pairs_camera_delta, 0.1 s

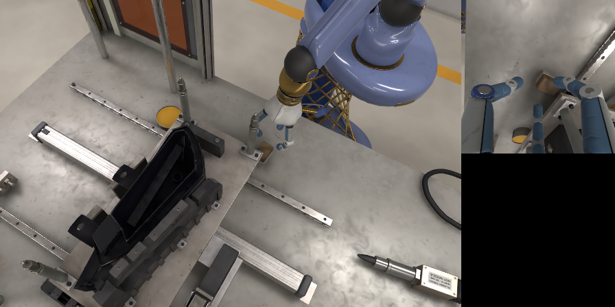R 115 -52 923, -13 53 83, -57 65 -51, 57, tips 0 -36 147, 32 18 147, -32 18 147. Camera 1669, 2 -47 -88

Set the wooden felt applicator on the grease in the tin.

position x=-1 y=+2 z=+2 grip=+1 thumb thumb_x=+0 thumb_y=+0 thumb_z=+0 index index_x=+0 index_y=+0 index_z=+0 middle middle_x=+0 middle_y=+0 middle_z=+0
